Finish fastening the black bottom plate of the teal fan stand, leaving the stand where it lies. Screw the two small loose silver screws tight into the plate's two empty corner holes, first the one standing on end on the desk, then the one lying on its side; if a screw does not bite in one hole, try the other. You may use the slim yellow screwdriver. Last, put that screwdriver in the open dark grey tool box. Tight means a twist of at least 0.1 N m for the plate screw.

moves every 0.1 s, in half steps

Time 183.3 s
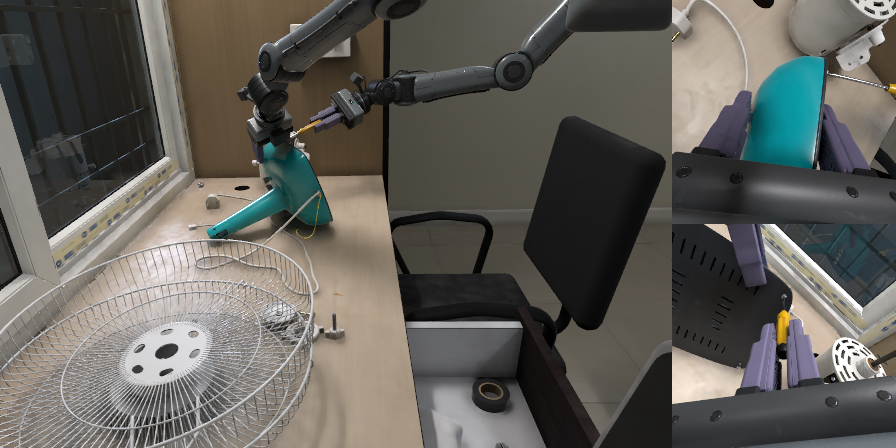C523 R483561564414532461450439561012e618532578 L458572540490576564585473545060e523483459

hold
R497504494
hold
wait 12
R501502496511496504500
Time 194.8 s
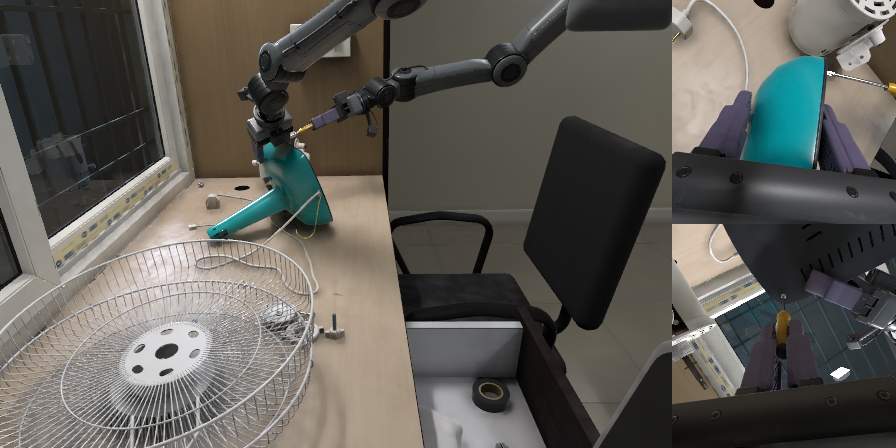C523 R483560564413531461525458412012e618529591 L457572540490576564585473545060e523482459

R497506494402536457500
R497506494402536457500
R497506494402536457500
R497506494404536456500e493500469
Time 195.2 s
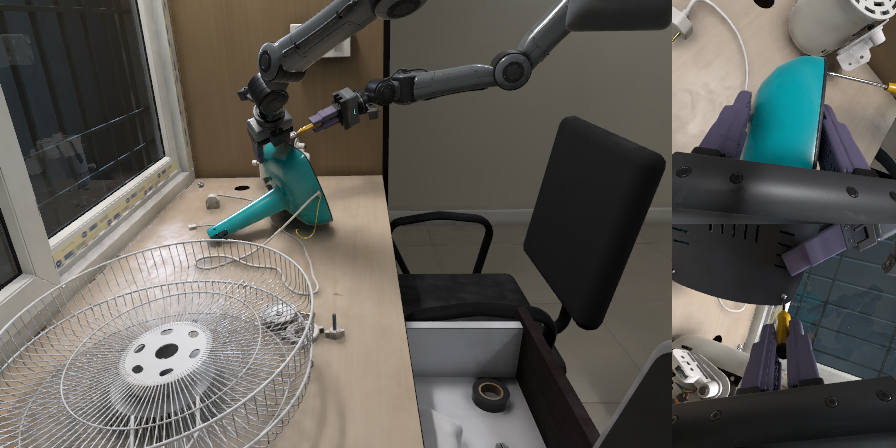C523 R482560564413532462483409463012e618531580 L457572540490576564585473545060e523482459

R499506492404536456500e495498493
R497504494402536457500e494494499
R497504494402536457500e492492501
R497504494409532460500e491494495
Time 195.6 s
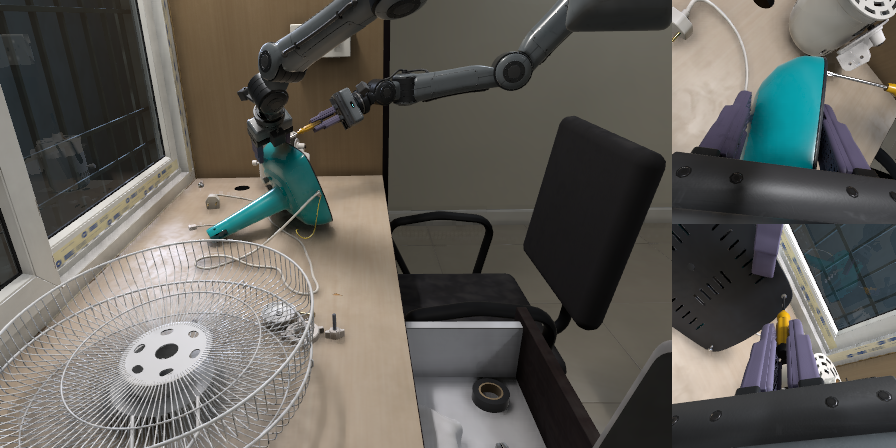C523 R483561564413532462453421539012e618531579 L457572540490576564585473545060e523482459

R497504494443520474500
hold
hold
hold
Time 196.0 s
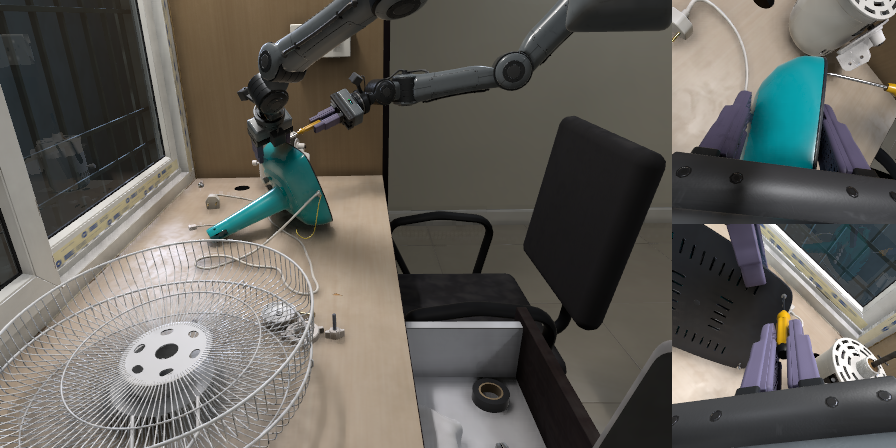C523 R483561564414532461450438561012e617531578 L458572540490576564585473545060e523482459

hold
hold
hold
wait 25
R501500496510496502500
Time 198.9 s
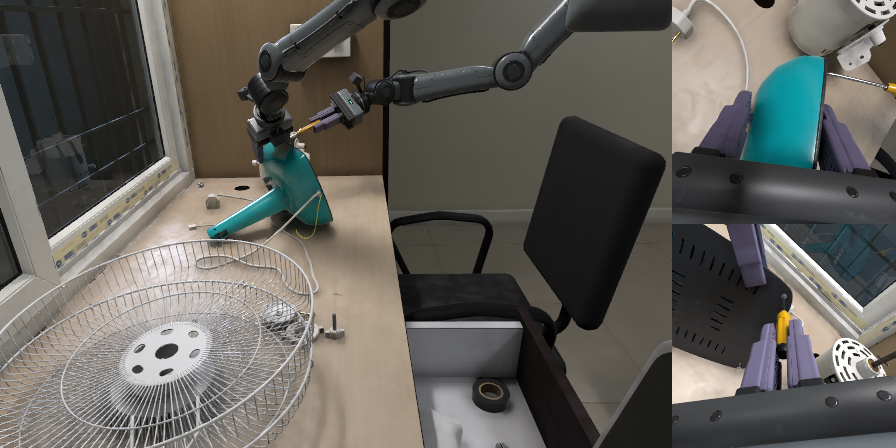C523 R483561563414533462450437560012e617531578 L458572540490576564585473545060e523482459

R506498499526490510500
R510498502548482521500
R515498506567474530500
R511498506580470536500e512500553
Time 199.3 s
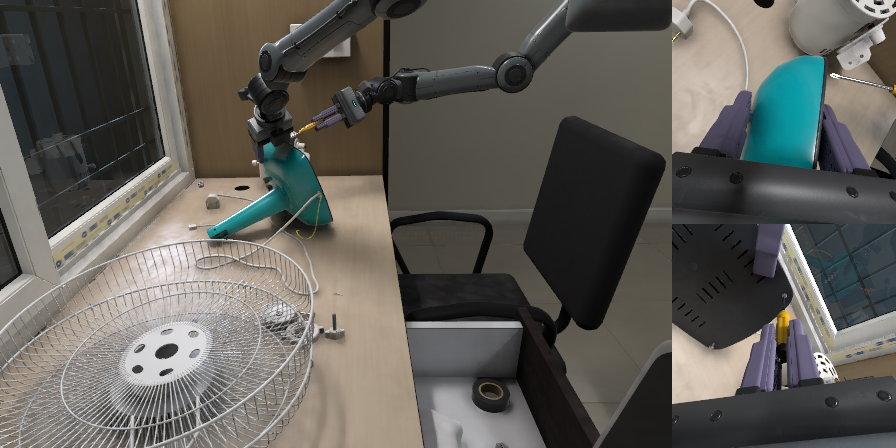C523 R484560564413533462458412521012e620533583 L458572540490576564585473545060e523482458

R507500503589466541500
R504500501594466542500
R504500501594466542500
R504502501595466540500
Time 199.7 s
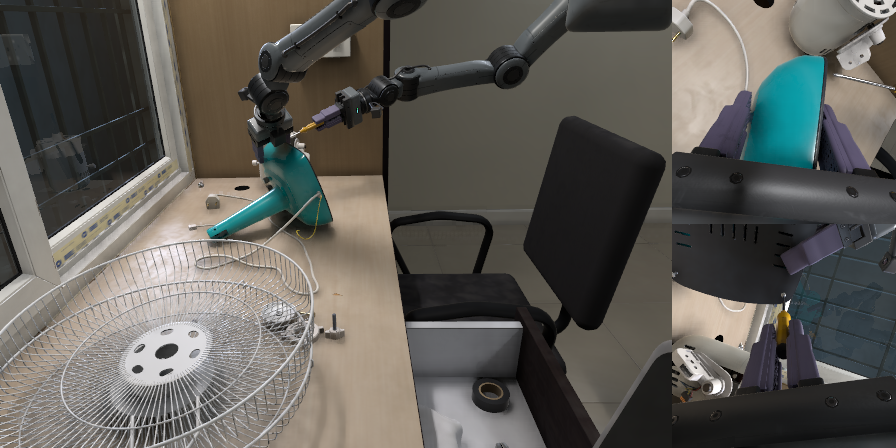C523 R484560564413531462493415448012e621530594 L458572540490576564585473545060e523482458

R502502502595466540500
R502500500594464542500
R504500499594464542500e489466544
R504502501596466542500
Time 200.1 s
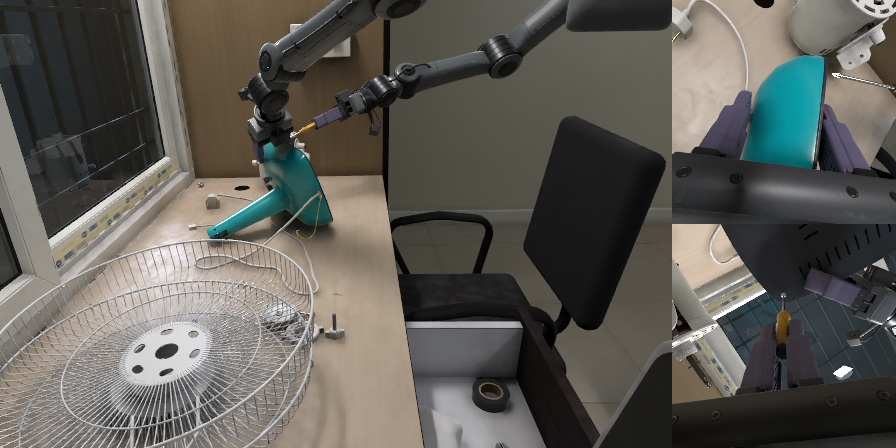C523 R484559564413531461533475409012e619524604 L458572540490576564585473545060e523482458

R504502501596466542500
R504502499593466540500
R504500499593466540500
R504502499596464542500
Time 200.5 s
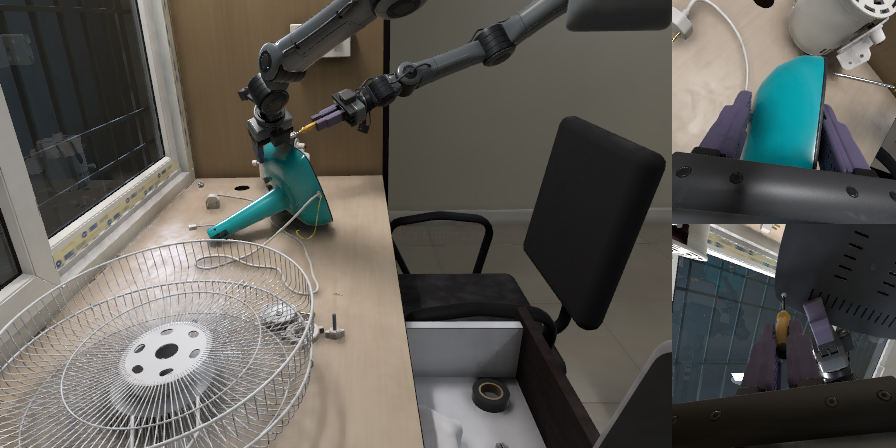C523 R484559564414531460551552431012e615517611 L458572540490576564585473545060e523482458

R504502501596464542500
R504502501594466542500e476456518
R504502499594466542500
R504502499594466542500
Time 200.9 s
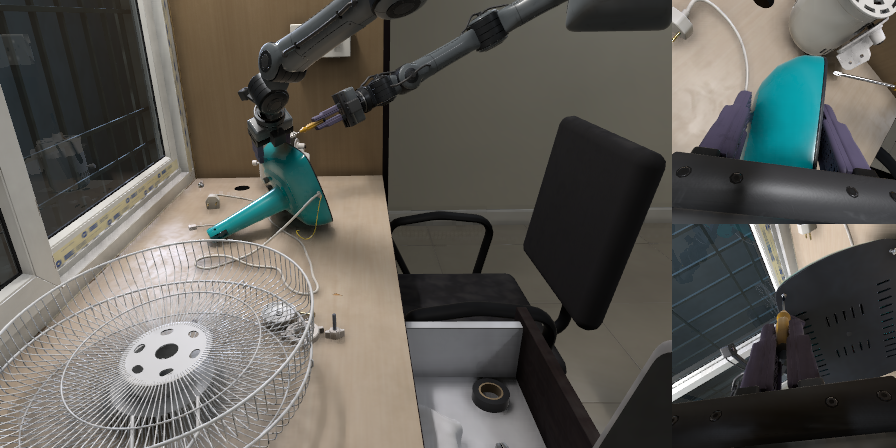C523 R484560564414532460535594500012e611507615 L458572540490576564585473545060e523482458

R504502499594466542500
R504502499596466542500
R502502502596466542500
R504502501593464540500e472454492
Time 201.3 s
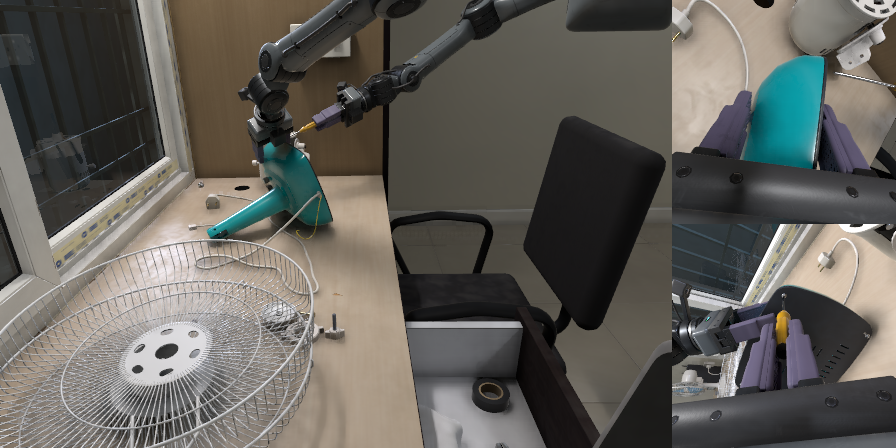C523 R484560564414532460501579562012e606498615 L458572540490576564585473545060e523482458

R504502499593464540500
R502502502594466542500e482470489
R504504501594466542500e495494497
R504502501596466542500e500502502
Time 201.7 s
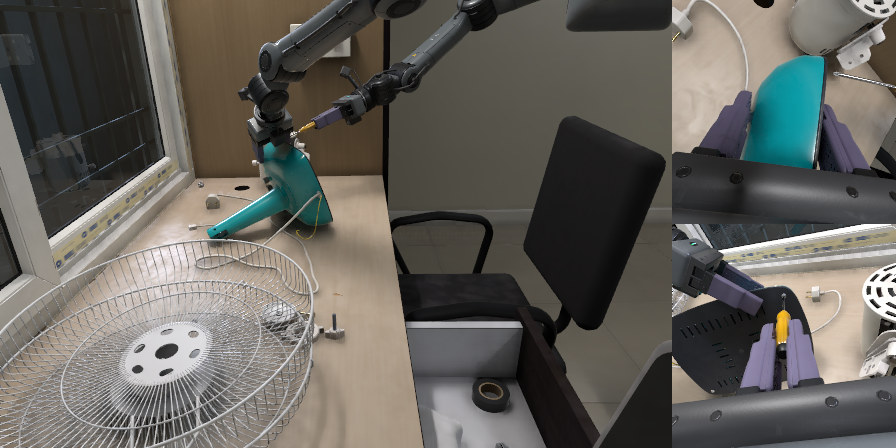C523 R484560564414533461463513592012e602492613 L458572540490576564585473545060e523482458

R504502501589468539500e502502502
R502500502554480524500
hold
R504502499502498502500
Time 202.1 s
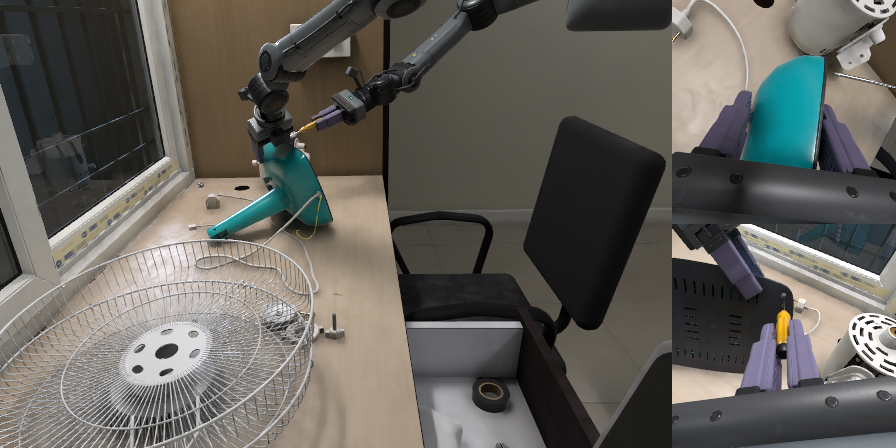C523 R484560564414533461451468581012e602492613 L458572540490576564585473545060e523482458

hold
hold
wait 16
R502502502
R500504500
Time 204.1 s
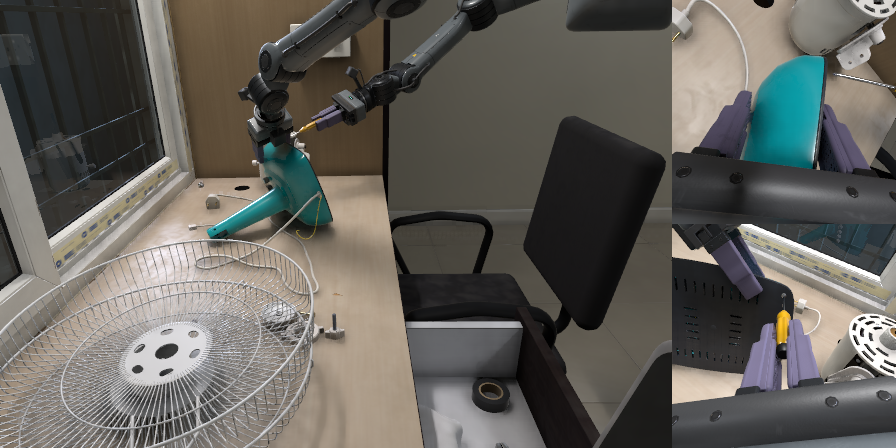C523 R484560564414533461451467581012e602492613 L458572540490576564585473545060e523482458

R498504498500500498500
hold
R498502498
R498504498
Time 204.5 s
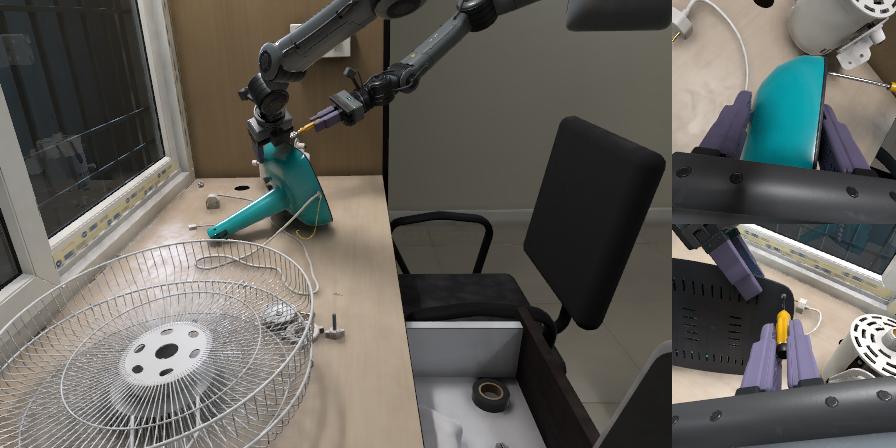C523 R483560564414534461451468581012e601493611 L458572540490576564585473545060e523482458

R498504498
R498504498
hold
R500504498502502500500
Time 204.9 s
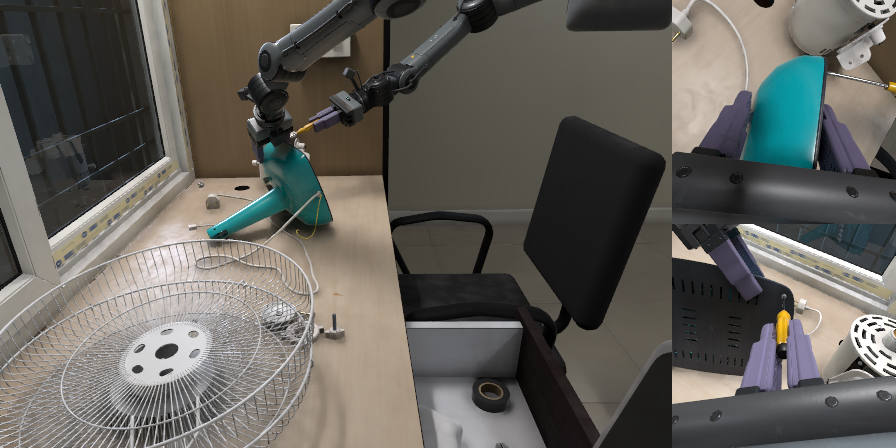C523 R483561564414533461451468581012e601493610 L458572540490576564585473545060e523482459

hold
hold
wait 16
R497504496
R495504497493502495500
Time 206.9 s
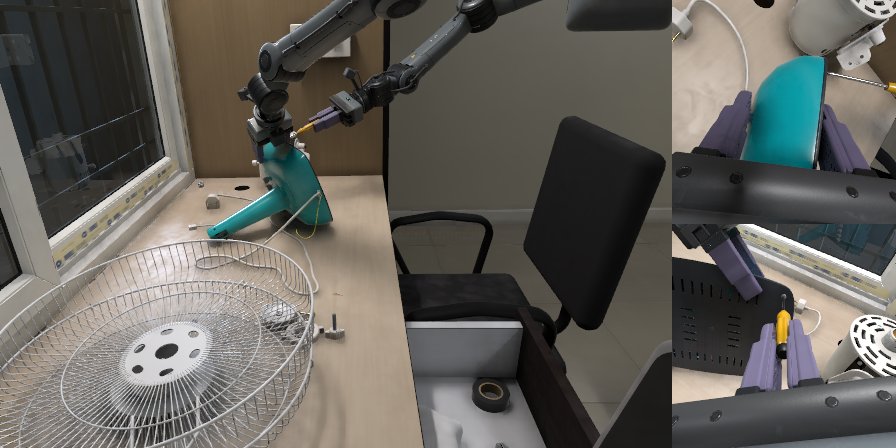C523 R483561564414533461451468581012e601493610 L458572540490576564585473545060e523482459

R495504495458516480500
R495506495424530465500
R497506494409536460500
R497504492404536456500
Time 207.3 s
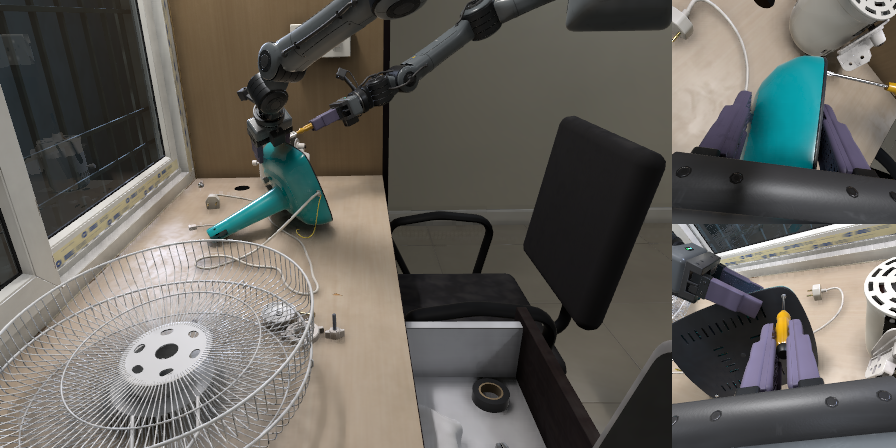C523 R483561564415534460469529591012e604499612 L457572540490576564585473546060e523482459

R497504492402536457500
R497504492402536457500
R497504492402536457500
R495504495402536457500
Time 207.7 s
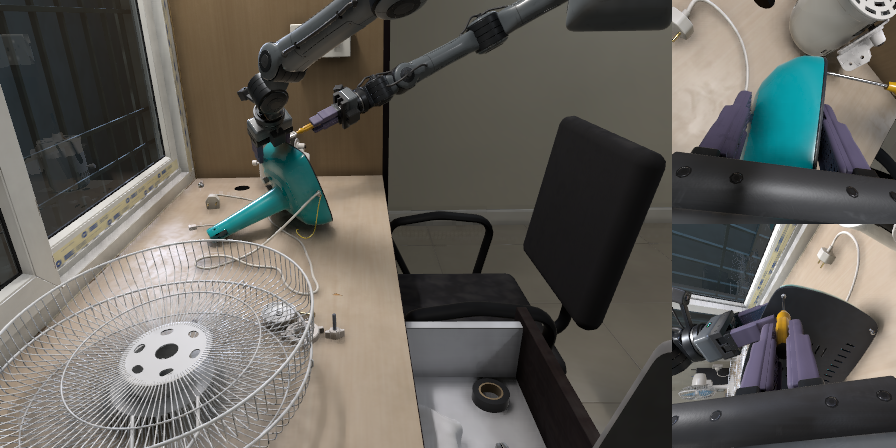C523 R482561563415533459510587549012e609508611 L457572540490576564585473546060e523482459

R495504495402538457500
R495504493404538456500
R495502495404536456500
R495504495402536457500
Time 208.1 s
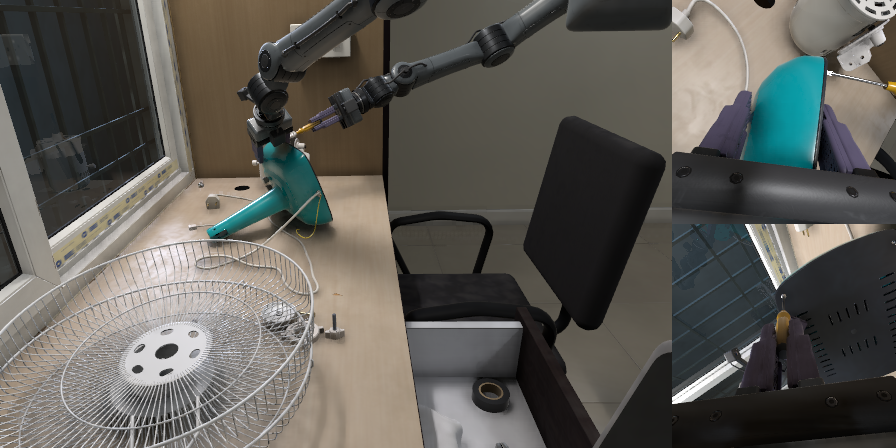C523 R482560564415531458544586474012e613517607 L457572540490576564585473546060e523482459

R497504494402538457500
R497504494404538456500
R495504495404536456500
R495504495402536457500
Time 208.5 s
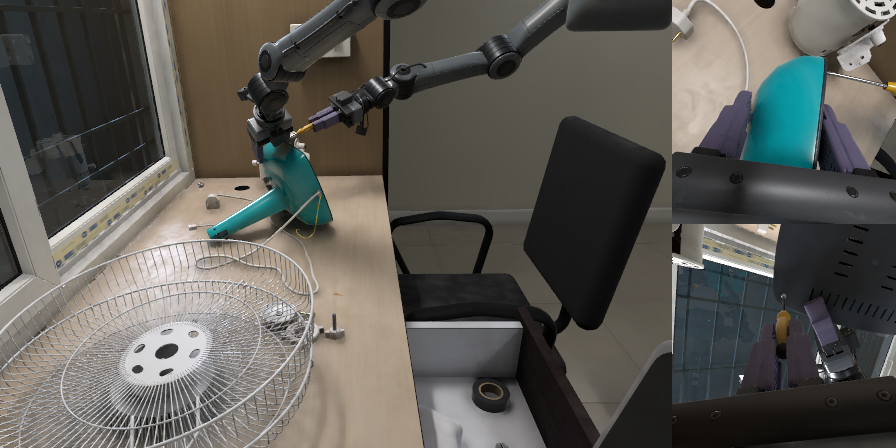C523 R482560564414530459549527417012e616524600 L457572540490576564585473546060e523482459

R495504495402538457500e501522457
R497504494402538457500
R497504494402536457500
R495506495404536456500
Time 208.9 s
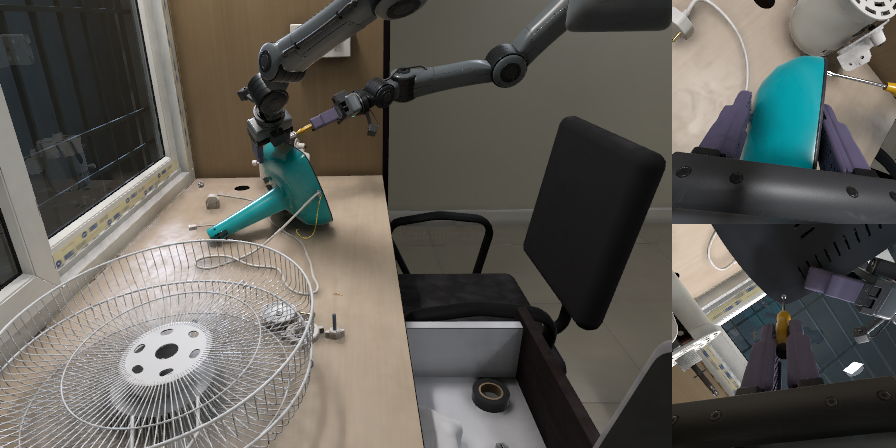C523 R482560564413530461525458413012e618529591 L457572540490576564585473546060e523482459

R495506495402538457500
R497506494402538457500
R497506494402538457500e493502453
R497506494402538457500e492498473
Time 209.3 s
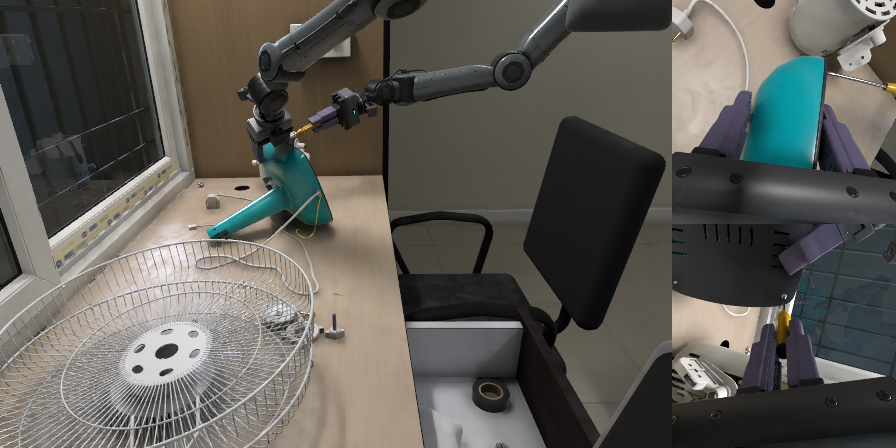C523 R482560564413532462478407472012e618531580 L457572540490576564585473546060e523483459

R497504494402536457500e493496491
R497504494402536457500e493494495
R497504492402538457500e494494499
R497504492409536460500e494494501
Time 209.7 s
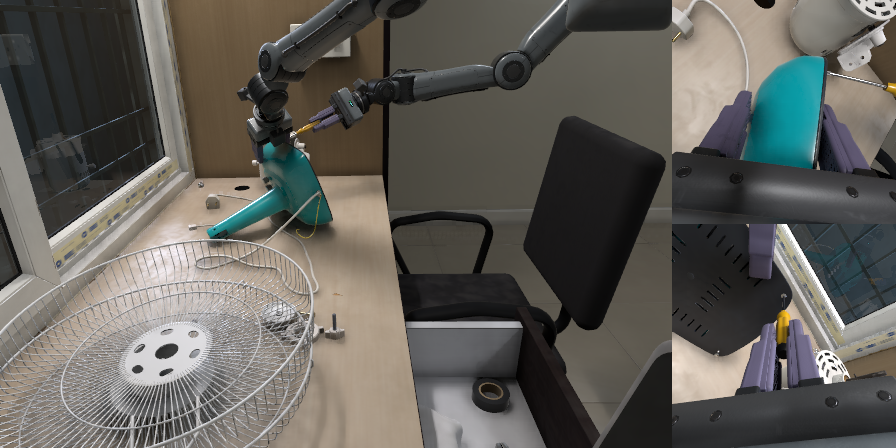C523 R482561564413533462452426546012e617531580 L457572540490576564585473546060e523482459

R497504494443522474500e492496499
R495504495478508489500
hold
hold
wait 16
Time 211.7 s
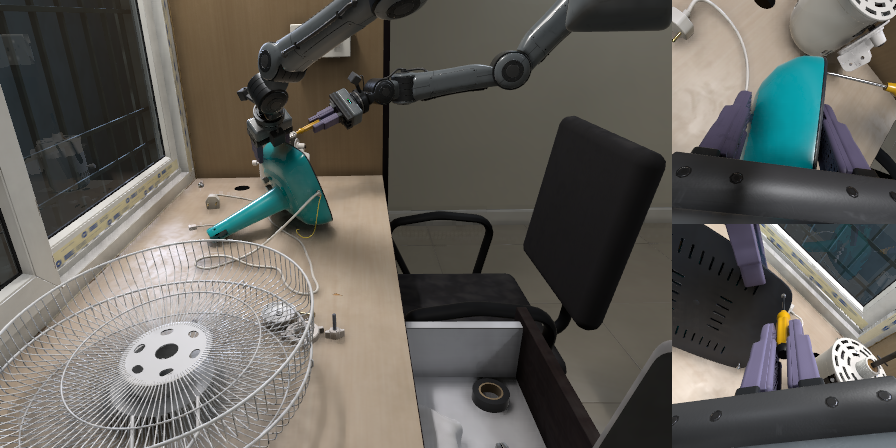C523 R482561564414533462449438561012e617531580 L457572540490576564585473546060e523482459

hold
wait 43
R503502495
R510500498
R514498502
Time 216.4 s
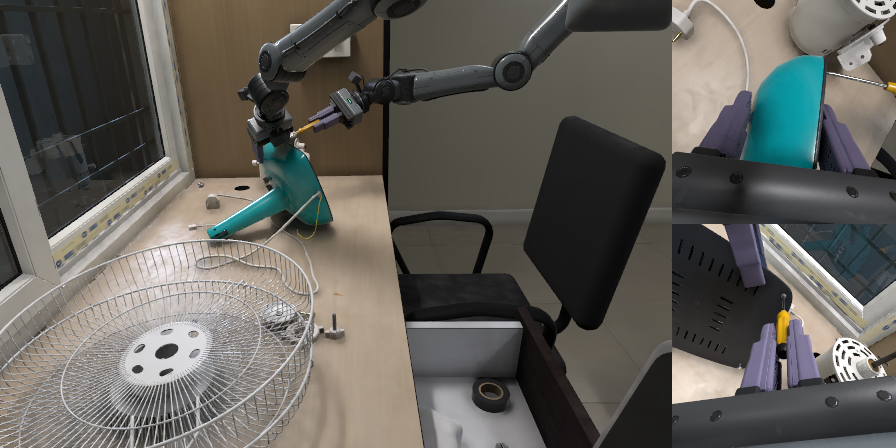C523 R483560563414533462450439561012e618532579 L458572540490576564585474545060e523482458

R515498508507498503500
R513498508537486517500
R511502504569472528500
R511504504584466533500
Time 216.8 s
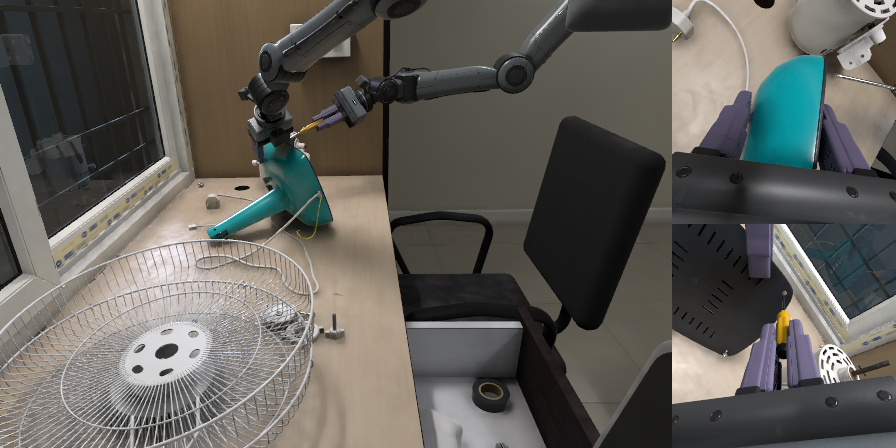C523 R485560564414534462453420536012e620533584 L458572539490576564585474545060e523482458

R511508504589466537500
R515514504589466537500e511492555
R517514503586466535500e509488557
R517518505586466535500e508488551 L515516504
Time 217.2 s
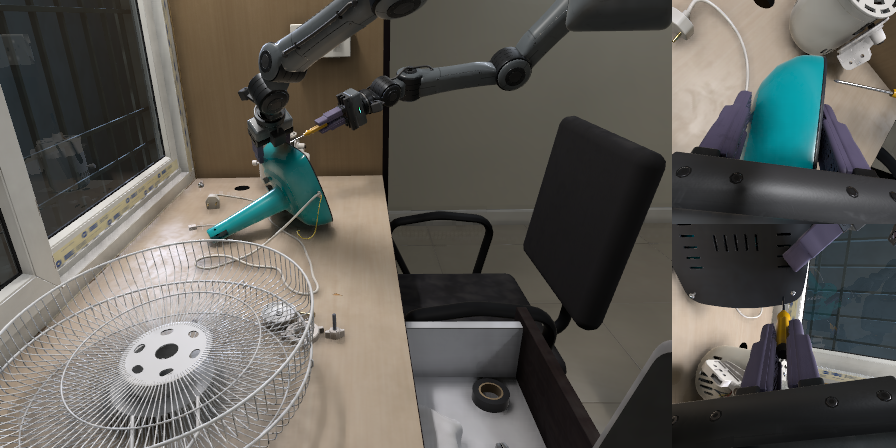C523 R487562565414535463478409465012e623531596 L458572540490576564585474545060e524482458

R517520505586464535500 L515520504
R519522505586464535500
R519524505586466535500
R519528503586466535500
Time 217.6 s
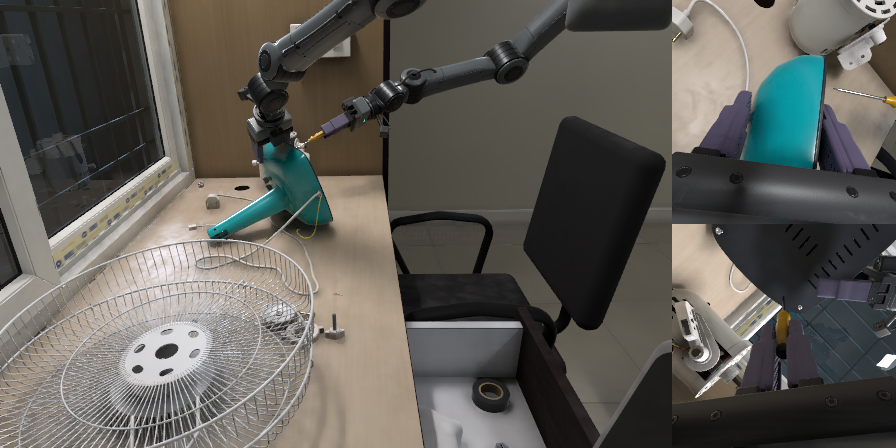C523 R490567566414535463516450415012e624528605 L457572540490576564585474545060e523482459

R519528503586464535500
R519530505586464533500
R521532505586464533500 L517520503
R521532503586464535500e492476526
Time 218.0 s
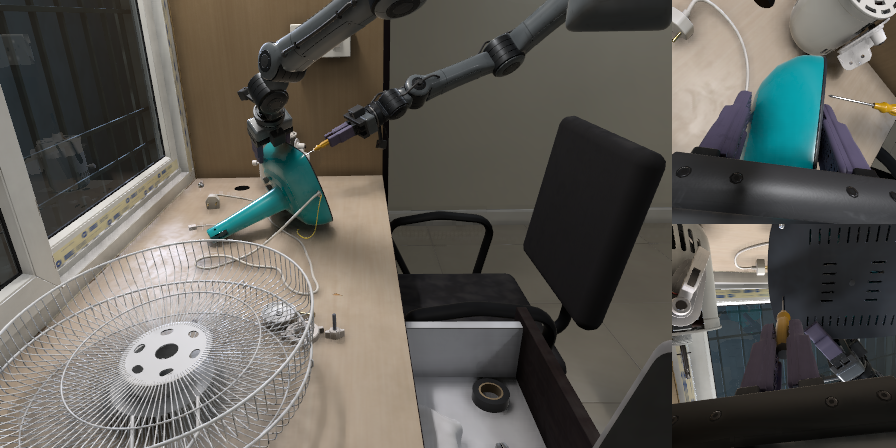C523 R493573567415537463546519413012e623523611 L457572540490576564585474545060e523482459

R519532505586464535500e487474522
R519532505586464535500e486476514
R519532503586464535500
R519534503586464535500
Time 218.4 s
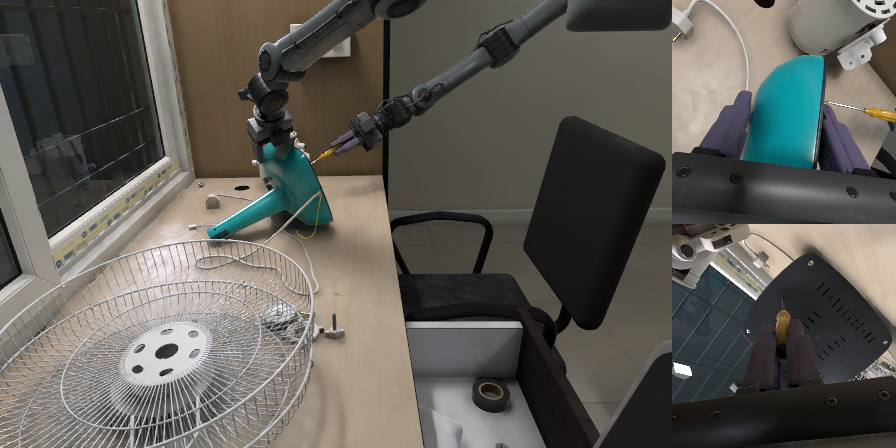C523 R496579568415537463551572454012e620518615 L457572540490576564585474545060e523482459

R517532503586462533500
R514530502584462533500
R514530502584462535500
R514528502586462535500
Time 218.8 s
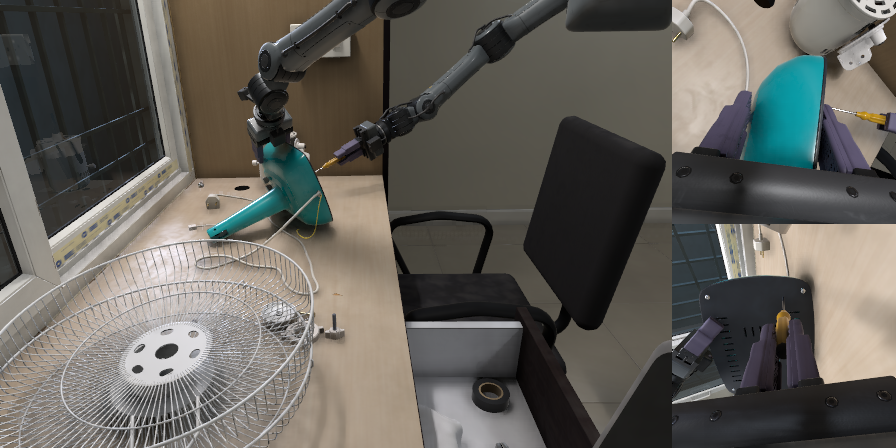C523 R499586568415538463527591532012e616514614 L457572540490576564585474545060e523482459

R512526502586462533500e472478486
R510524502584462533500e473482484
R509520503584462535500e485496484
R507518503586462535500e494504487
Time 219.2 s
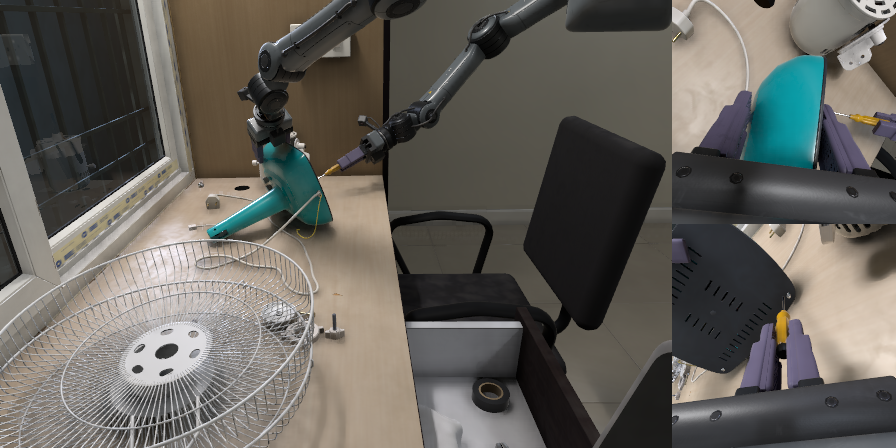C523 R500591569415539463488553584012e611511611 L457572540490576564585473545060e523482459

R506516501586462533500e500508490
R504512499584462533500e501508492
R502508500580462532500e497502492
R504506499549476519500e497500496
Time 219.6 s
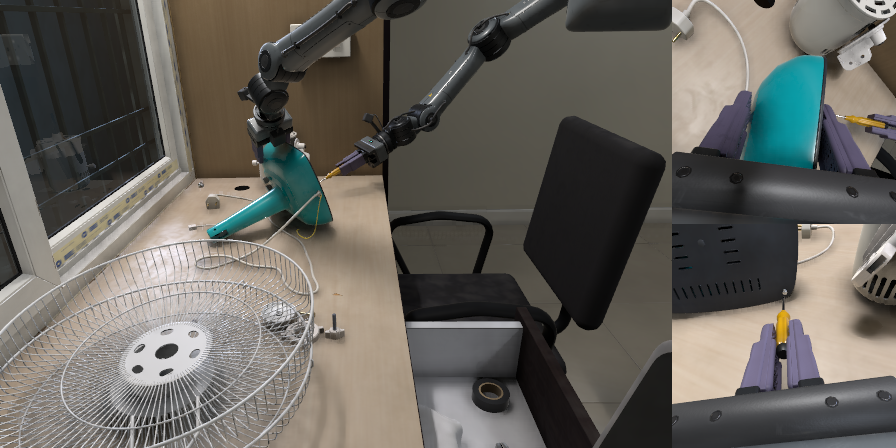C523 R500594569416540464456487589012e611512609 L457572540490576564585474545060e523482459

R504502501517492505500
hold
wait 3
R506502501
hold
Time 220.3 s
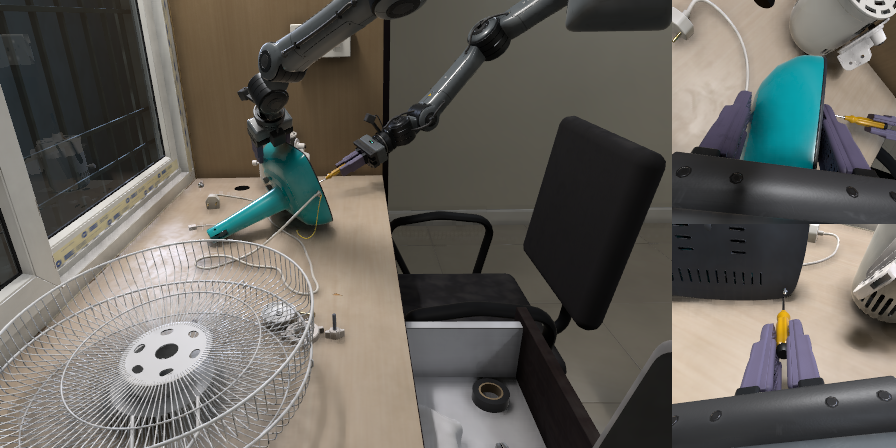C523 R500594569416540464453480586012e611512609 L457572540490576564585474545060e523482459

hold
hold
hold
R506502501
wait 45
R498502500
R492502499
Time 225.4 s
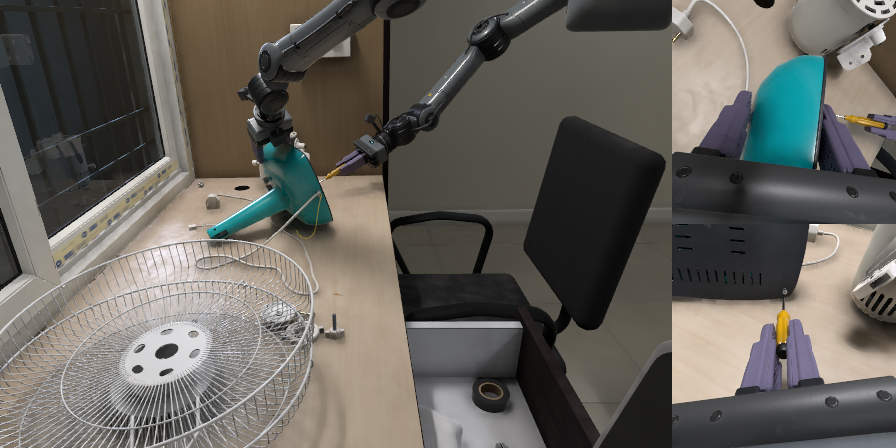C523 R500594569416540464453479586012e610512608 L457572540490576564585473545060e523482459

R491504497e500510488
R493506497e502512488
R497506496e500508488
R500504498e498504490
